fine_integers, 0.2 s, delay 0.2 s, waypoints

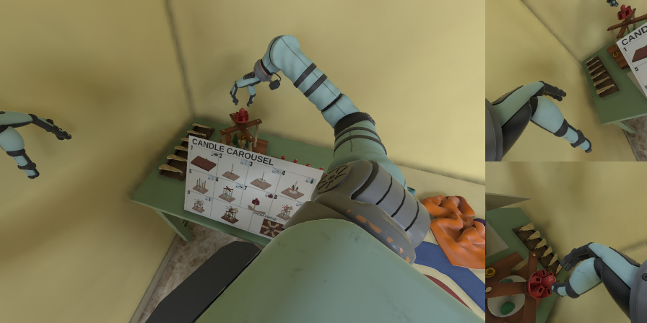R 482 -418 297, 9 -3 -100, 80 59 6, 32, tips 13 17 104, 20 61 105, 6 62 105. L 490 87 370, 0 1 -100, -82 57 1, 81, tips 13 10 103, 18 -89 104, 3 -90 105. Base. Head -41 49. Camera 85 -53 627, 44 -43 -78, -66 -75 4
48165,-41781,29703,13791,27221,261,3195,1304,1693,10430,2020,6129,10503,559,6167,10507,48981,8737,37049,-14577,27811,121,8060,1276,1033,10332,1777,-8903,10426,343,-8951,10525,0,0,0,-7190,8502

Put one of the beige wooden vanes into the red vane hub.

48234,-41798,29818,13899,27230,178,3258,1312,1651,10420,2017,6085,10506,555,6223,10594,49040,8674,37247,-14617,27690,11,8060,1276,1033,10332,1781,-8903,10426,345,-8951,10525,7,2,1,-7183,8502
